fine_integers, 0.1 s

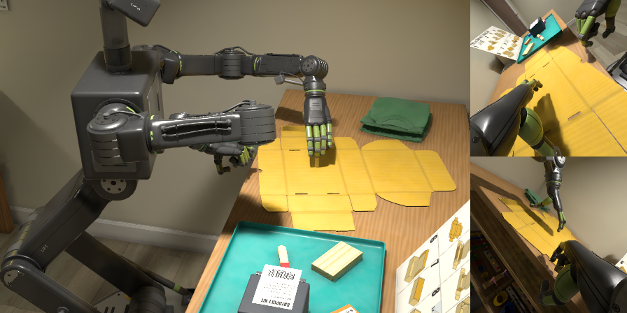R 311 48 857, 30 7 -95, 93 19 31, 25, tips 16 19 106, 16 74 108, 6 44 74, -10 40 66, -21 39 60. L 515 164 873, 0 0 -100, -3 100 0, 96, tips 13 36 106, 21 -130 107, 4 -130 108, -12 -128 106, -31 -124 85. Base. Camera 368 -1376 1732, -4 86 -50, 100 4 -2
31138,4822,85721,18451,22693,3603,2461,1650,1937,10618,1632,7444,10758,618,4351,7438,-974,4038,6610,-2126,3932,5956,51512,16391,87344,461,-31402,52,9600,1309,3624,10633,2111,-12971,10713,376,-13020,10830,-1230,-12768,10595,-3072,-12419,8450,0,0,0

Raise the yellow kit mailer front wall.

31126,4839,85723,18450,22694,3604,2419,1672,1931,10617,1651,7463,10708,619,4355,7491,-961,4046,6587,-2058,3935,5931,51393,16418,86717,465,-31400,48,9600,1463,3629,10640,2153,-13005,10763,390,-13061,10837,-1233,-13038,10395,-3080,-12526,8305,2,2,1
